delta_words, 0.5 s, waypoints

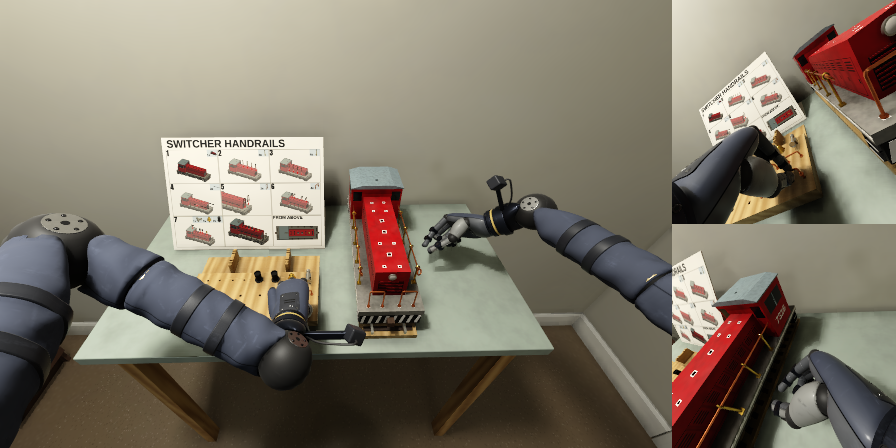R 228 487 485, -74 59 -31, -17 29 94, 4, tips 15 32 125, 16 60 125, 6 43 74, -10 40 66, -21 39 59. L -71 526 345, -1 92 40, 14 40 -91, 0, tips 15 -39 125, 16 -53 126, 6 -44 67, -10 -41 59, -21 -41 54. Base. Camera 1375, 0 65 76, 100 0 0

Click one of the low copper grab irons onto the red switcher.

Rt500500499i500500500m500500499r500500500l500500500 L right 43 up 112 away 83 tipaway 0t501492498i501508498m500500500r500500500l500500500 B500500500
